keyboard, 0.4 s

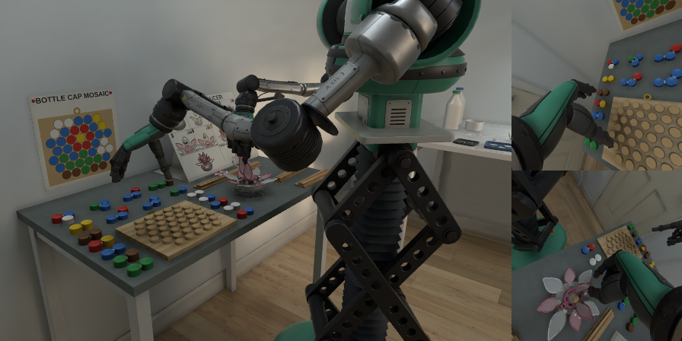R -26 342 1124, 2 98 21, -20 21 -96, 9, tips 15 29 125, 15 65 126, 6 43 74, -10 40 66, -21 39 59. L -270 310 867, 0 100 0, 100 0 0, 96, tips 15 12 123, 21 -106 124, 4 -106 125, -13 -107 122, -28 -104 102. Base. Camera 476, 0 32 95, 100 -1 0

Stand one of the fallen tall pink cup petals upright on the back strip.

R> a12 r23 w58 e18
